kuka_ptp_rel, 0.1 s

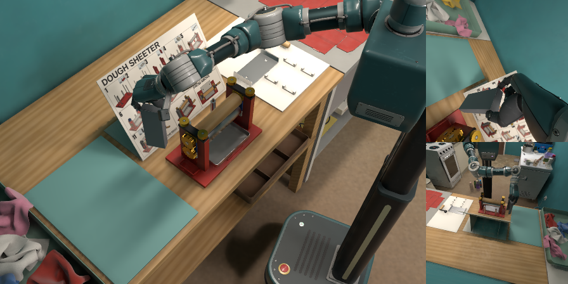R joints 70 -10 -74 69 25 -93 54, 590 200 268, 4 -25 -97, 98 19 -1, 34, tips 18 15 124, 18 82 126, 7 45 63, -10 43 56, -22 42 51. Torso joints 844. Base. Camera 90 884 1220, 25 -55 -80, -91 -42 0

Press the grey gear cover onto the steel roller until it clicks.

PTP_REL {A1 0.51, A2 -2.54, A3 -2.92, A4 -3.17, A5 1.52, A6 -0.47, A7 4.69}
GRIP(18.5)
